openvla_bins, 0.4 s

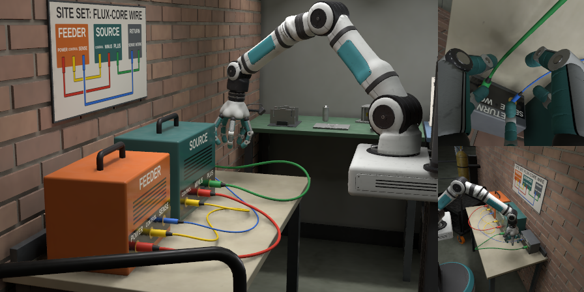R 44 -15 2175, -11 97 23, -66 10 -74, 72, tips 0 -43 147, 42 -14 147, 25 35 147, -28 37 147, -41 -13 147. Base. Camera 1359, 1 -98 -20

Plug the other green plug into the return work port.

189 111 82 123 131 116 114 128 128 128 128 128 128 128 128 128 128 128 128 128 128 128 128 128 128
